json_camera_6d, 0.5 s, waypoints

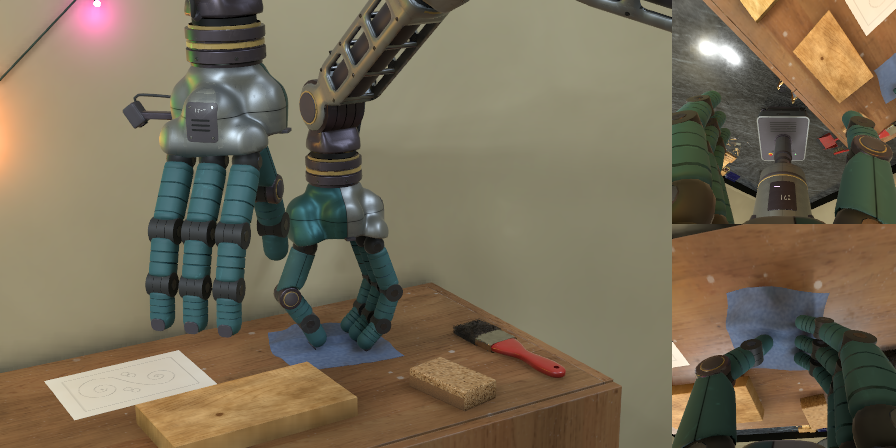R 2 159 1725, 2 96 28, 94 -12 32, 37, tips 0 -34 232, 37 31 234, 0 31 234, -37 31 234. L -108 52 1242, 3 96 28, 30 -28 91, 202, tips 0 120 232, 37 -117 234, 0 -117 234, -37 -117 234. Camera 677, -3 -96 -29
{"right": {"position": [0.002, 0.159, 1.725], "rotation": [-0.336, -0.257, 0.906, 0.941, -0.115, 0.317], "gripper": 0.037, "thumb": [0.000, -0.034, 0.232], "index": [0.037, 0.031, 0.234], "middle": [0.000, 0.031, 0.234], "ring": [-0.037, 0.031, 0.234]}, "left": {"position": [-0.108, 0.052, 1.242], "rotation": [-0.954, -0.059, 0.293, 0.298, -0.280, 0.913], "gripper": 0.202, "thumb": [0.000, 0.120, 0.232], "index": [0.037, -0.117, 0.234], "middle": [0.000, -0.117, 0.234], "ring": [-0.037, -0.117, 0.234]}}

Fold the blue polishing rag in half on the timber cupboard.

{"right": {"position": [-0.002, 0.162, 1.723], "rotation": [-0.340, -0.258, 0.904, 0.940, -0.113, 0.321], "gripper": 0.027, "thumb": [0.000, -0.029, 0.232], "index": [0.037, 0.026, 0.234], "middle": [0.000, 0.026, 0.234], "ring": [-0.037, 0.026, 0.234]}, "left": {"position": [-0.108, 0.053, 1.241], "rotation": [-0.954, -0.060, 0.292, 0.297, -0.280, 0.913], "gripper": 0.202, "thumb": [0.000, 0.120, 0.232], "index": [0.037, -0.117, 0.234], "middle": [0.000, -0.117, 0.234], "ring": [-0.037, -0.117, 0.234]}}
